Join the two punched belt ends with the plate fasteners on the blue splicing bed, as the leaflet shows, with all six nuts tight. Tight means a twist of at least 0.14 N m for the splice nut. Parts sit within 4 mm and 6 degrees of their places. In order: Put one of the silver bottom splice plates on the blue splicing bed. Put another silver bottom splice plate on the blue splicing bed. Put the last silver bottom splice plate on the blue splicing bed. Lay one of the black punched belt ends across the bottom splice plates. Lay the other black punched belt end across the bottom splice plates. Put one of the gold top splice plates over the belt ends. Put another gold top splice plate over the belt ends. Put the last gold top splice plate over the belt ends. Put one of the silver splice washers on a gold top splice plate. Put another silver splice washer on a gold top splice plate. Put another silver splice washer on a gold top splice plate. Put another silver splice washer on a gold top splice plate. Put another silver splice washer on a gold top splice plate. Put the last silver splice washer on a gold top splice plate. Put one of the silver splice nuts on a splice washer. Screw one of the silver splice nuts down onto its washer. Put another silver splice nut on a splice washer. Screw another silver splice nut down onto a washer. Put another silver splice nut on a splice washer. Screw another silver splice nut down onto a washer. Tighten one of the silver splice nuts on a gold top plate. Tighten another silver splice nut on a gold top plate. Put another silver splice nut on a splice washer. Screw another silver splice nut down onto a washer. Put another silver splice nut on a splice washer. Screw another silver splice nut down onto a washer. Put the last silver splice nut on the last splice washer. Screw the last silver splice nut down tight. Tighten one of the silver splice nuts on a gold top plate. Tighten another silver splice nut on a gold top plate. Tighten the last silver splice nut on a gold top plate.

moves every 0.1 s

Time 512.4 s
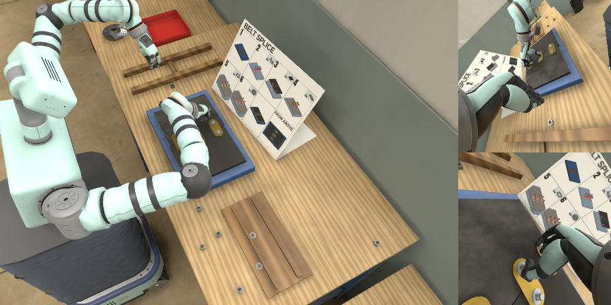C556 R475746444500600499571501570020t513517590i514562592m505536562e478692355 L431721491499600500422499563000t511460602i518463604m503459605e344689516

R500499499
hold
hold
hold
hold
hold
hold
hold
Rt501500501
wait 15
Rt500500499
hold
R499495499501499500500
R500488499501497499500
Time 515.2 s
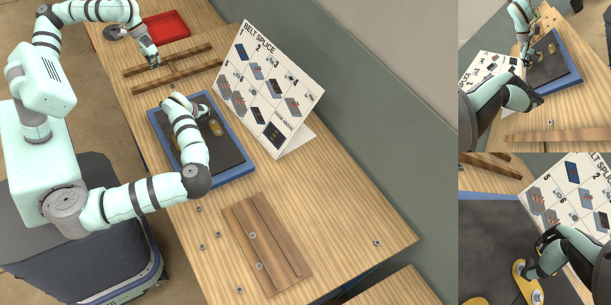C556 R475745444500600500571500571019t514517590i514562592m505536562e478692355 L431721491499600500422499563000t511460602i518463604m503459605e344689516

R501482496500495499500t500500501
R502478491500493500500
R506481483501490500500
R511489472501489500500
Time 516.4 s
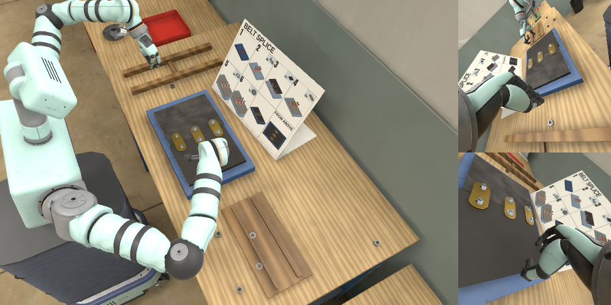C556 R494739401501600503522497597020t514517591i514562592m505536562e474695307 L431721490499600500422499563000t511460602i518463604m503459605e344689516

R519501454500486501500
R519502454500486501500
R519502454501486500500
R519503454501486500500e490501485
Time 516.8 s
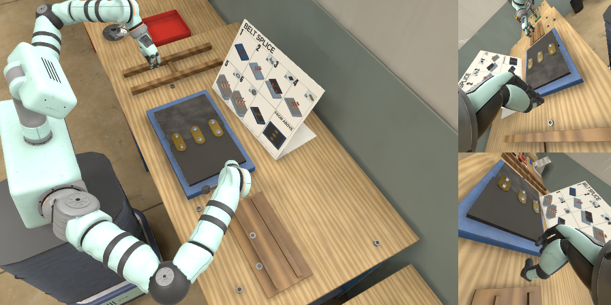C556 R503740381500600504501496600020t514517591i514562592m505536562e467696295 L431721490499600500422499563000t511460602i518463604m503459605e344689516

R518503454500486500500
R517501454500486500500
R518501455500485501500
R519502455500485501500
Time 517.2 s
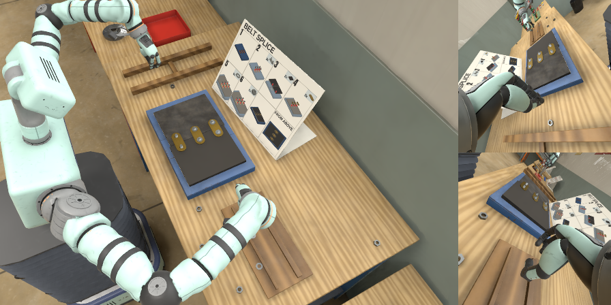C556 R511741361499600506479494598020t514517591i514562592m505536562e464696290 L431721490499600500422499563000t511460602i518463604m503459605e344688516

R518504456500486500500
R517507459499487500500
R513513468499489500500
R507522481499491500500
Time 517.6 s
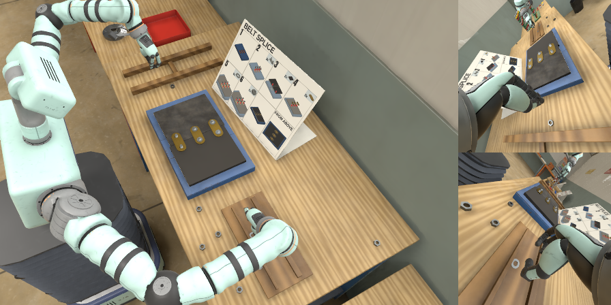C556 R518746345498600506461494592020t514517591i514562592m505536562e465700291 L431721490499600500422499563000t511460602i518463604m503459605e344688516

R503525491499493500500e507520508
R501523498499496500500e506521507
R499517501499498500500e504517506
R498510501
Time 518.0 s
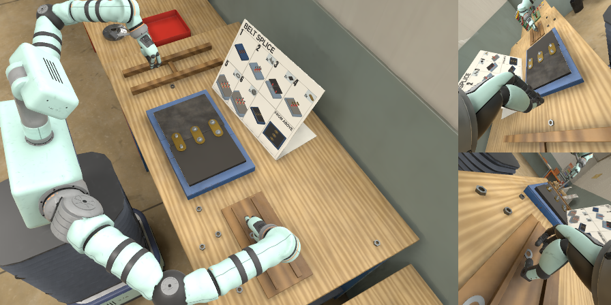C556 R519755344498600505456494590020t514517591i514562592m505536562e467707293 L432721490499600500422499563000t511460602i518463604m503459605e344689516

R497507500500499500500
hold
hold
hold
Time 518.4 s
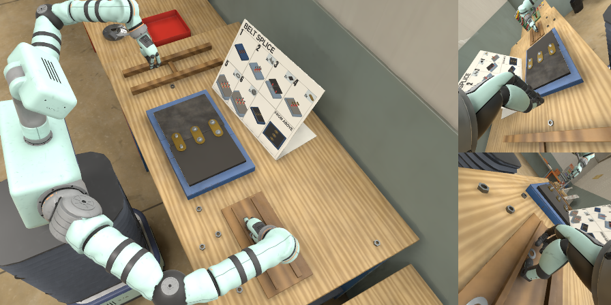C556 R519757344497600505455494589020t514517591i514562592m505536562e467709293 L431721490499600500422499563000t511460602i518463604m503459605e344689516

hold
hold
R498498501
hold
hold
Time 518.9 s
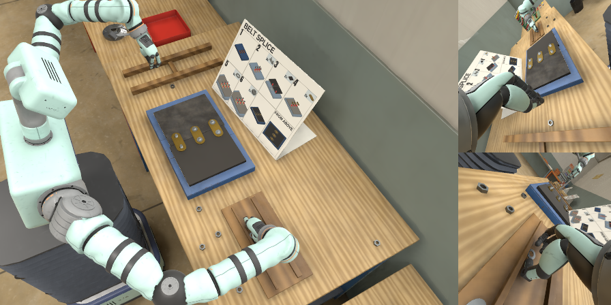C556 R519757345498600505455494589020t514517591i514562592m505536562e467709293 L431721490499600500422499563000t511460602i518463604m503459605e344689516

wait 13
R499499501
R499501501
R499502500
R500502500
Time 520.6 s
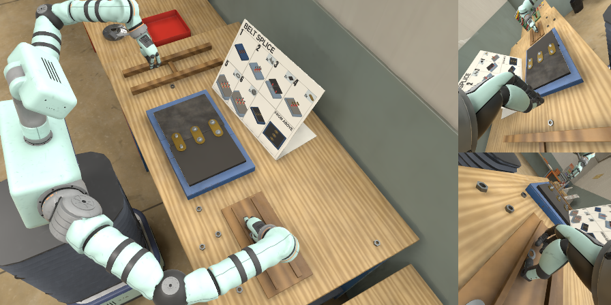C556 R519758345498600505455494589019t514517591i514562592m505536562e467709294 L431721490499600500422499563000t511460602i518463604m503459605e344689516

hold
hold
R499501500500500500500
hold
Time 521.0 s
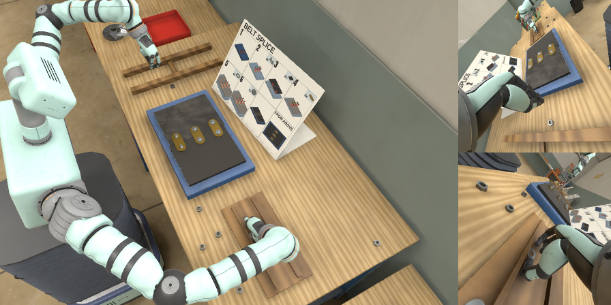C556 R519758345498600505455495589019t514517590i514562592m505536562e467709294 L431721490499600500422499563000t511460602i518463604m503459605e344689516

Rt499499501
Rt499502501i500497500
Rt500505501i501495500
Ri501495500
Rt500504500i500495500
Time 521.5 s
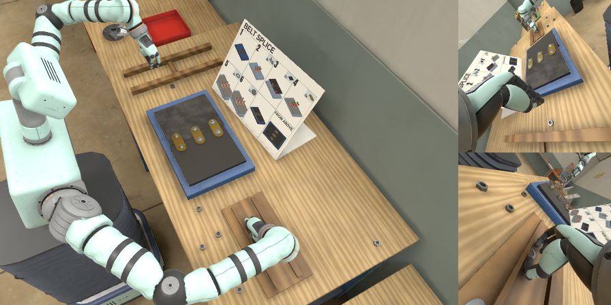C556 R519758345498600505455495589016t514519590i514559592m505536562e467709294 L431721490499600500422499563000t511460602i518463604m503459605e344689516

Ri500495500
Rt500502500i500495500
Rt501502501i501495500
Rt501503501i501495500
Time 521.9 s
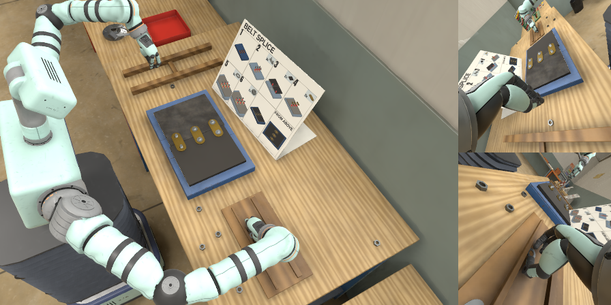C556 R519758345498600505455495589010t514522590i515552592m505536562e467709294 L431721490499600500422499563000t511460602i518463604m503459605e344689516

Rt501504500i501495500
Rt500504500i500495500
Rt500501500i500498499
Rt500503499i500497498m500500498
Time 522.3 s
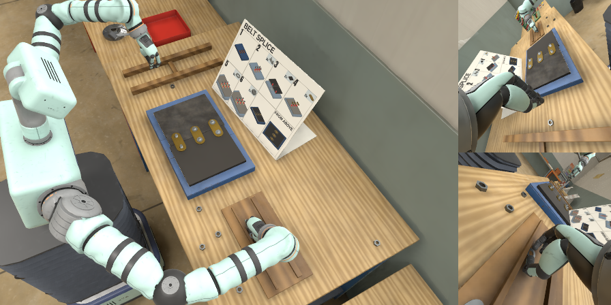C556 R519758345498600505455495589008t514523591i515550593m505536562e467709294 L431721490499600500422499563000t511460602i518463604m503459605e344689516

Rm500500497
hold
Rm500500497
hold
R499499500
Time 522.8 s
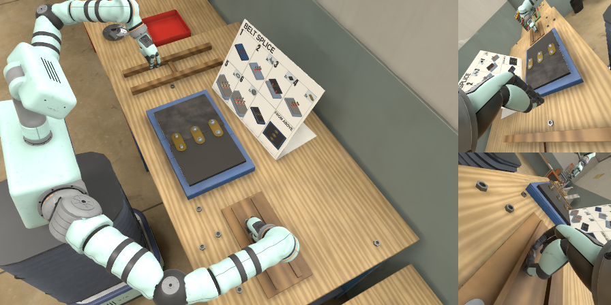C556 R519758345498600505455495589007t514524591i515551592m505536558e467709294 L431721490499600500422499563000t511460602i518463604m503459605e344689516

R499496500t500501499m500500498
R499494500
R499493499
R498494499
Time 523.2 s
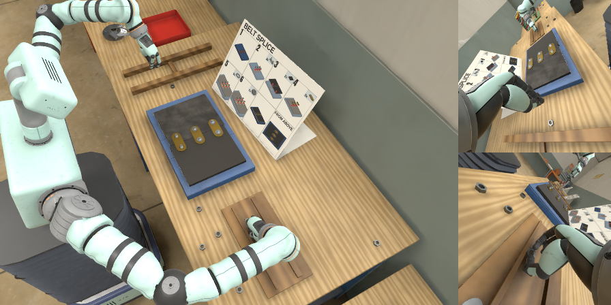C556 R519756345498600505455495589008t514524591i515551592m505536556e467708294 L431721490499600500422499563000t511460602i518463604m503459605e344689516

R497495498m500501500
R495497497
R492498497
R492498497t501502499m500500501
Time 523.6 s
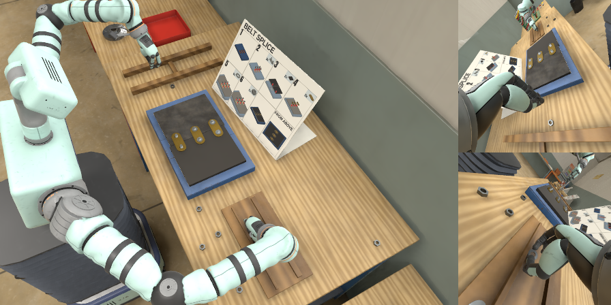C556 R517755344498600505455495589008t514524591i515551592m505537556e466707292 L431721490499600500422499563000t511460602i518463604m503459605e344689516

R494499497
R496500498
R498501499i501496499
Rt500501500
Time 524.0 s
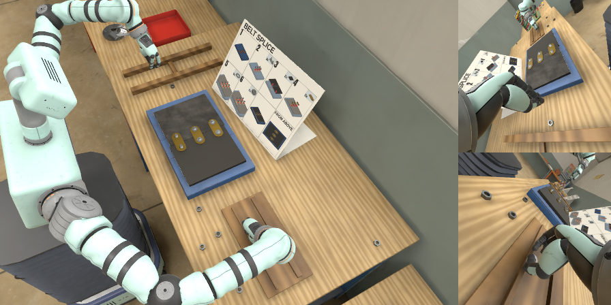C556 R516756343498600505455495589005t515525590i515548591m505537557e465707291 L431721490499600500422499563000t511460602i518463604m503459605e344689516

Rt500501500
Rt500502500i500498500
Rt500502500
Rt500503500i500498500m500500499
Ri500498500
Rt500499500i500502500m500500501
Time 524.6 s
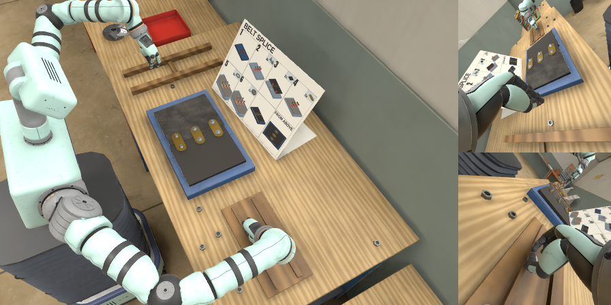C556 R516756343498600505455495589000t515528589i516545591m505537557e465707291 L431721490499600500422499563000t511460602i518463604m503459605e344689516

Rt499493501i498510501m500499503
R499499500t499490502i498516501m500498504
Rt499490502i498515501m500499503
Rt499490502i498512500m500501503
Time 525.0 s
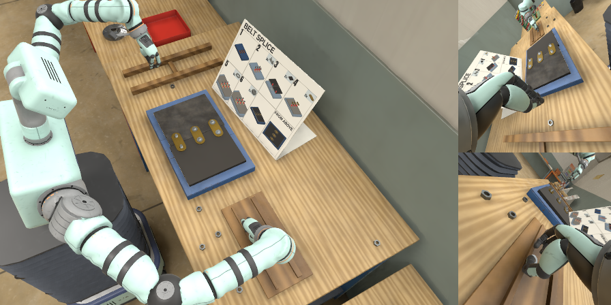C556 R516756343498600505455495589012t514522590i514558592m505535560e465707291 L431721490499600500422499563000t511460602i518463604m503459605e344689516

Rt499492501i499505500
Rt499493501i500501500m500501502
hold
Ri500499500
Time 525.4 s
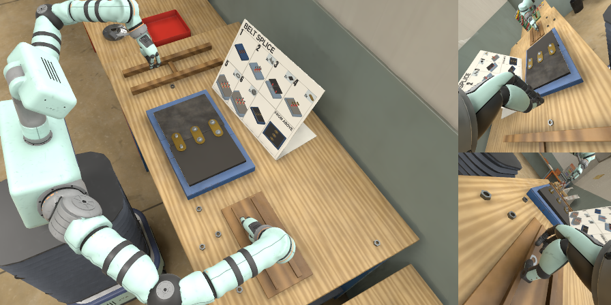C556 R516756344498600505455495589021t513516590i514562592m505537562e465707291 L431721490499600500422499563000t511460602i518463604m503459605e344689516

hold
hold
hold
Rt500498501
Rt500499501
hold
hold
hold
Rt501499501
Rt501500501
hold
hold
hold
hold
hold
Rt501500501
hold
hold
hold
hold
hold
hold
Rt501501501
hold
Rt501501500
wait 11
R499499500499500500500t501501501
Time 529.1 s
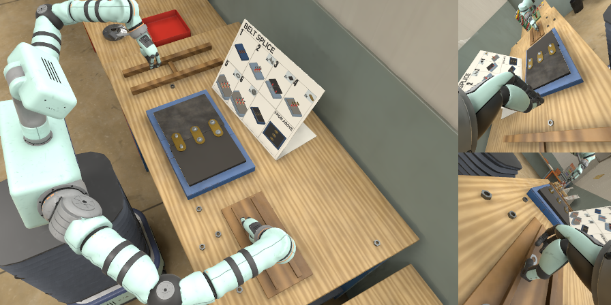C556 R516756343498600505455495589020t514517590i514562592m505537562e465707291 L431721490499600500422499563000t511460602i518463604m503459605e344689516

R500498501499500499500
R504497502498500499500
R507497503497500499500
R506499503498500499500t499499500
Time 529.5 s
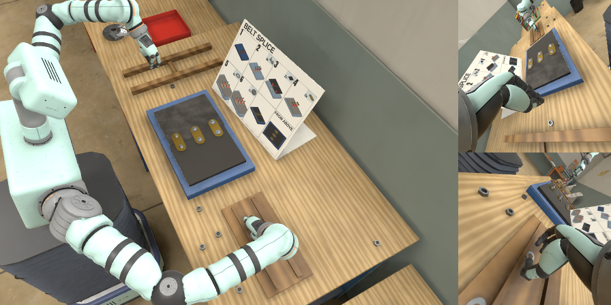C556 R519755344499600501455499589019t515518591i514562592m505537563e467707293 L431721490499600500422499563000t511460602i518463604m503459605e344689516

R503501502499500499500
R500503500
R499505500
hold
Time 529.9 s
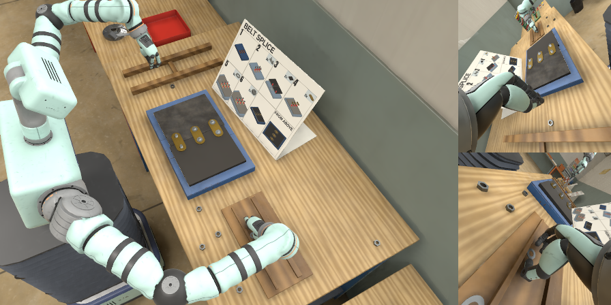C556 R519757344500600500455499589020t514517591i514562592m505537563e467708294 L431721490499600500422499563000t511460602i518463604m503459605e344689516

hold
hold
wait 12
R498499500
R498501500
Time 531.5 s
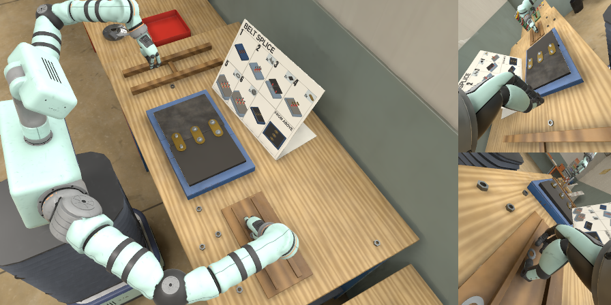C556 R519758345500600500455499589020t514517591i514562592m505537563e467708294 L431721490499600500422499563000t511460602i518463604m503459605e344689516

R499502500
R499503500
R499505500
hold
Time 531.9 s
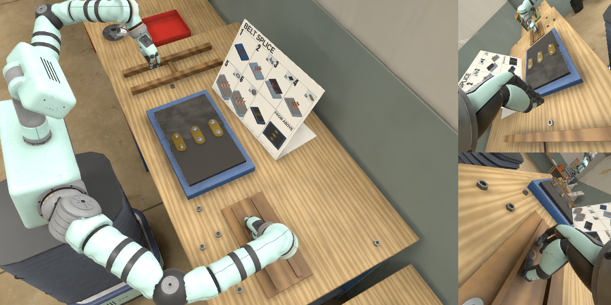C556 R519758345500600501455499589020t514517590i514562591m505537563e467709294 L431721490499600500422499563000t511460602i518463604m503459605e344689516

Ri500500501
hold
hold
Rt500505500i500496501
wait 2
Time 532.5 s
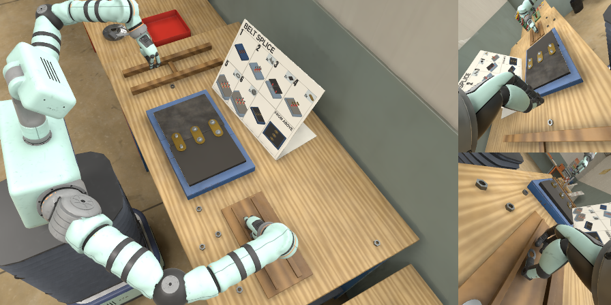C556 R519758345500600501455499589016t514520590i514559590m505537563e467709294 L431721491499600500422499563000t511460602i518463604m503459605e344689516

R500504498i501496501
Rt501502501
Ri500496501
Rt501502501i500496501
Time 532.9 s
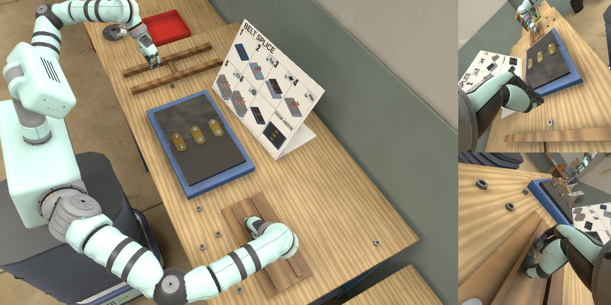C556 R519758345500600501455499589012t514522590i515555590m505537562e467709294 L431721490499600500422499563000t511460602i518463604m503459605e344689516

Rt501503501
Ri500496501
Rt500503500
R499502499t500503500i500496501
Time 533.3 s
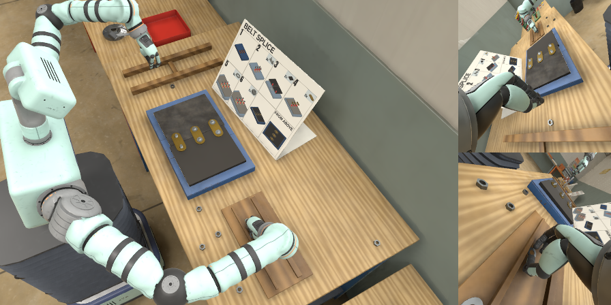C556 R519758345500600500455500589008t514524590i515552591m505537562e467709294 L431721490499600500422499563000t511460602i518463604m503459605e344689516

R499498498t500503501i500496501
R499495498t500501500i500499500m500500499
R499493499t501503498i501498498m500500497
R498493499
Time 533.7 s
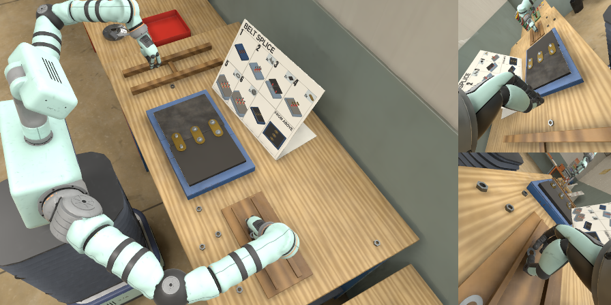C556 R519757345500600500455500589007t514524591i515551591m505537561e467708294 L432721490499600500422499563000t511460602i518463604m503459605e344689516

R496495499t501504499i501496499m500500497
R494497498t500503499i500496499m500500497
R492498496
R492500495m500500498
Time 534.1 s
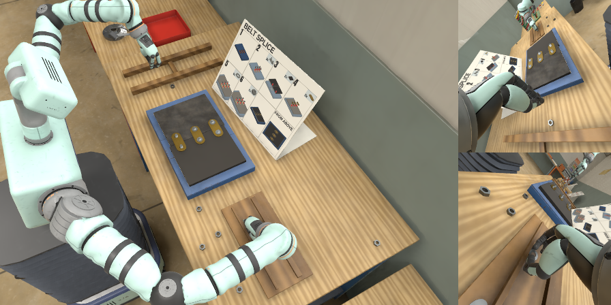C556 R518756344500600501455500589007t514525591i515552592m506537557e466707292 L431721490499600500422499563000t511460602i518463604m503459605e344689516

R493501496m500500498
R493501497t501504499i501495498
Rm500500498
hold
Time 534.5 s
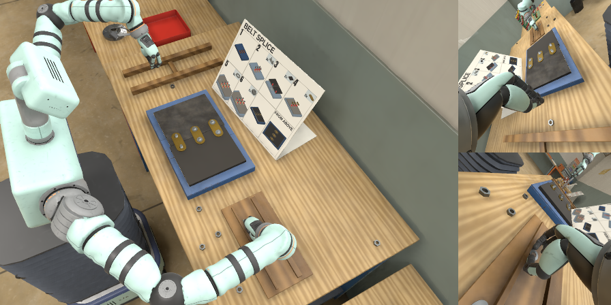C556 R517756344500600501455499590007t514525590i515551592m506537555e465707291 L432721491498600500422499563000t511460602i518463604m503459605e343688516

Rm500501499
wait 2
Rt500502499i500498499
Rt500500499i500499500m500499500
Rt500499500i500501500
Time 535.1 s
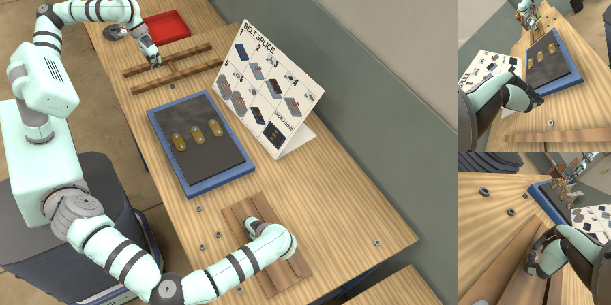C556 R517756344500600501456499590007t514525590i515551592m506538555e465707291 L432721491498600500422499563000t511460602i518463604m503459605e343688516

Rt500498500i500502500
Rt500497500i500503500
R493501497t500496500i500504500
Rt499491501i499511500m500500503
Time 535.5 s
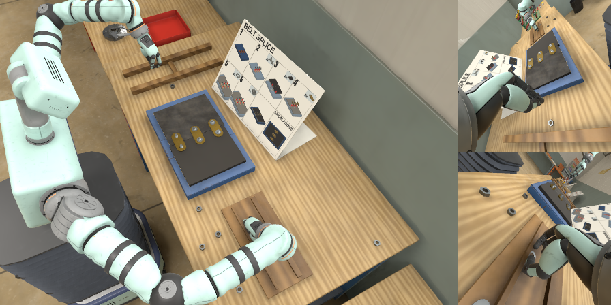C556 R518756343500600501456499590010t514522590i515553591m506537555e465707291 L432721490498600500422499563000t511460602i518463604m503459605e343688515

Rt499490501i498512500m500500505
Rt499491501i498513500m500500505
Rt500493501i499511500m500500505
Rt500495501i499509500
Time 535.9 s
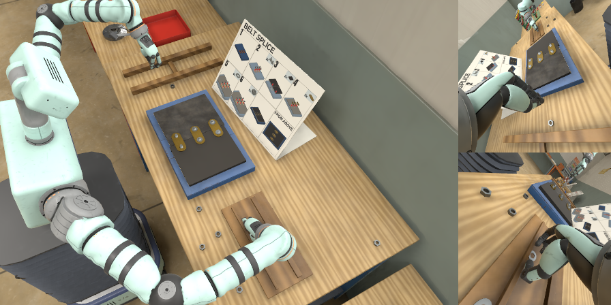C556 R517756343500600501456499590022t513515590i514562591m506536560e465707291 L432721490498600500422499563000t511460602i518463604m503459605e343688515

Rt501499500i500502500
Rt501501500i501497500
Rt501503500i501495500m500500497
R494501498
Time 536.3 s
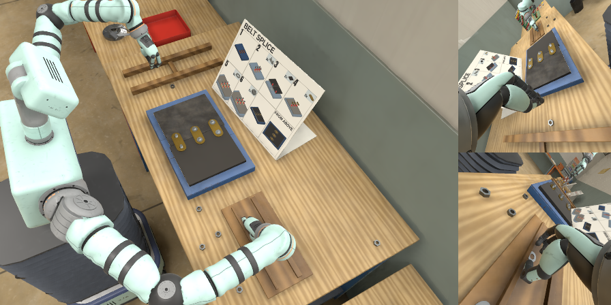C556 R517756344500600501456499590022t513515590i514562591m506537561e465707291 L432721491498600500422499563000t511460602i518463604m503459605e343688516

Ri501495499
R496501497t500502500m500500497
R498501498
R501501500m500500497
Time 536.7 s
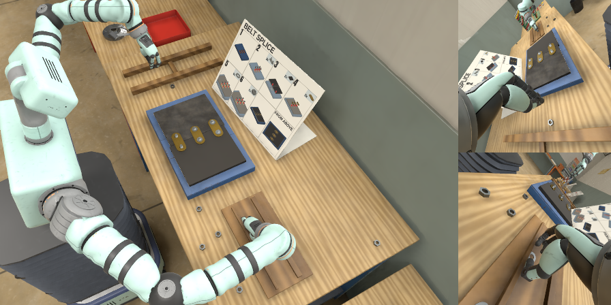C556 R517756344500600501456499590019t513518590i514562591m506537557e465707291 L431721491499600500422499563000t511460602i518463604m503459605e343688516

R503502500t500501500m500500497
R505503501t500501500i500498500
R505504503t500498501i500503501m500500506
R503503503i499504501
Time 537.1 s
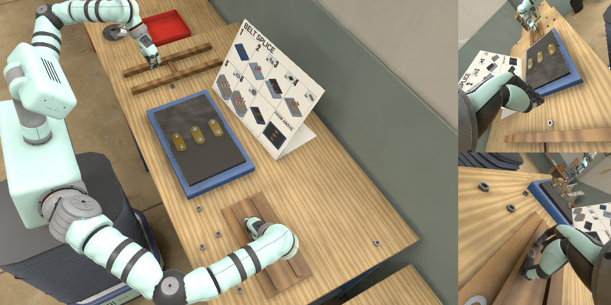C556 R519758344499600500455499589017t514518590i514560591m506536558e467709294 L431721490498600500422499563000t511460602i518463604m503459605e344689516

R501500501500500499500m500500506
hold
hold
hold
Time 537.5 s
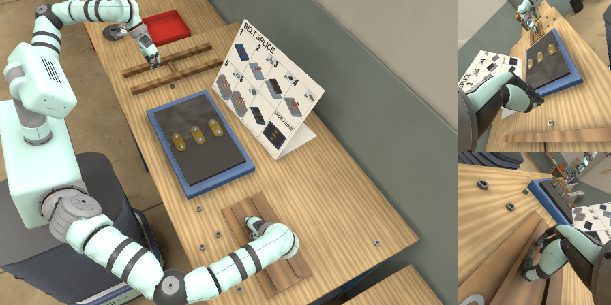C556 R520758345500600500455500589020t514517591i514562591m506536562e467709294 L431721490499600500422499563000t511460602i518463604m503459605e344689516

hold
hold
hold
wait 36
R497498499
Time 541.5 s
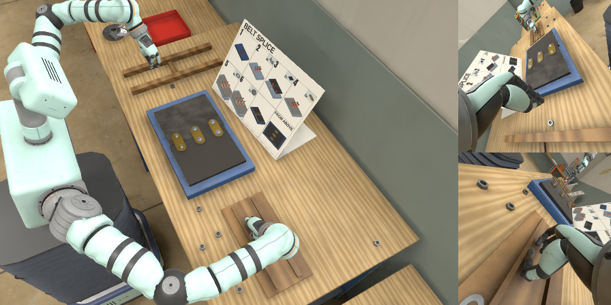C556 R520758345500600500455500589020t514517591i514562591m506536562e467709294 L431721490499600500422499563000t511460602i518463604m503459605e344689516

R496498499
R496499499
R497500500
R498501500
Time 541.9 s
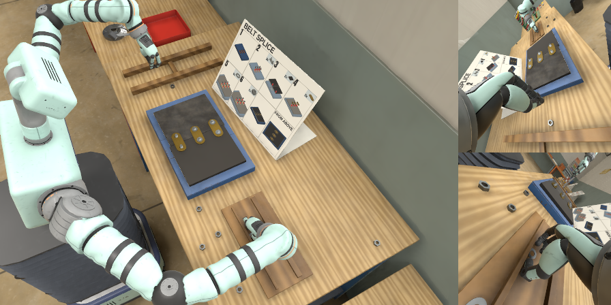C556 R519758344500600500455500589020t514517591i514562591m506536562e467709293 L431721490499600500422499563000t511460602i518463604m503459605e344689516

R499501500
R499501500i500500501
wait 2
Rt500504500i500497501
Rt500505500i500496501
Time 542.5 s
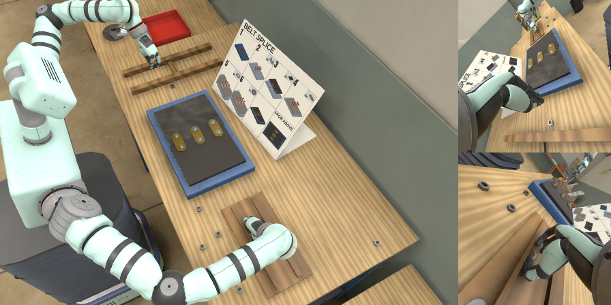C556 R518758345500600501455500589018t514518590i514561591m506536562e467709293 L431721490499600500422499563000t511460602i518463604m503459605e344689516

hold
Ri500496501
Ri500496501
Rt500502500i500496501
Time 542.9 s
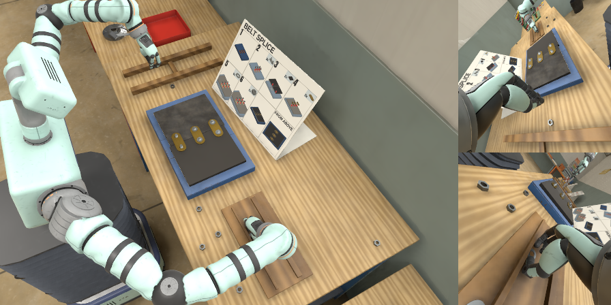C556 R518758345500600501455500589012t514522590i514556591m506536562e467709293 L431721490499600500422499563000t511460602i518463604m503459605e344689516

Rt501502500i501496500
Rt501503500i501496500
Rt501503500i501496501
Rt500503500i500496501
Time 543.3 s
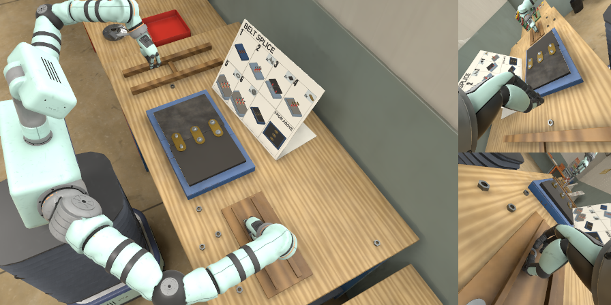C556 R519758345500600501455500589007t514525590i515552591m506536562e467709293 L431721490499600500422499563000t511460602i518463604m503459605e344689516

Rt500501501i500498501
Rt500500499i500499499
Rt500503498i500498498m500500498
Rm500500497
Ri500496499
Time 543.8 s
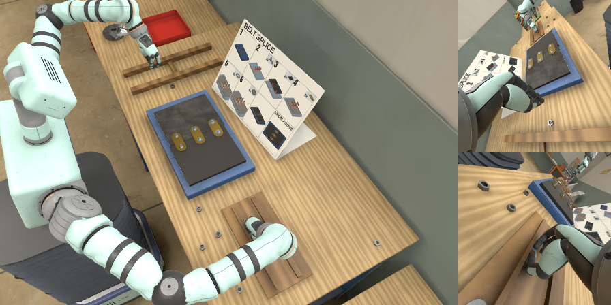C556 R519758344500600500455500589007t514525590i515552590m506536560e467709293 L431721490499600500422499563000t511460602i518463604m503459605e344689516

Rm500500497
hold
R499500500
R499497500m500500497
R500494500
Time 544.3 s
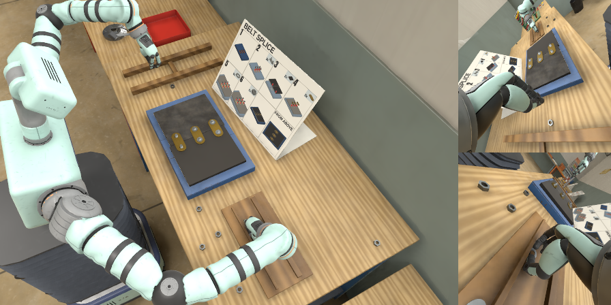C556 R519758345500600500455500589007t514525590i515552591m506536557e467709293 L431721490499600500422499563000t511460602i518463604m503459605e344689516

R500490500
R498490499
R497492499
R496495498
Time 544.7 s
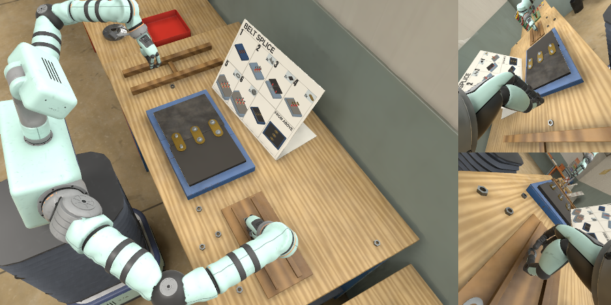C556 R518755344500600500455500589007t514525590i515552591m506536555e466707293 L431721490499600500422499563000t511460602i518463604m503459605e344689516

R494497497
R492499496
R492500497
R494500498
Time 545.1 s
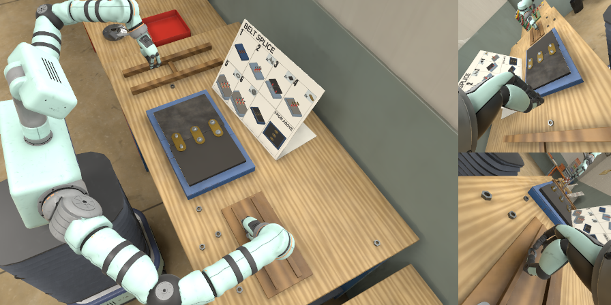C556 R516755343501600500455500589007t514525590i515552591m506536555e465706290 L431721490499600500422499563000t511460602i518463604m503459605e344689516

hold
hold
R499499500
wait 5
R499499500
R499500500
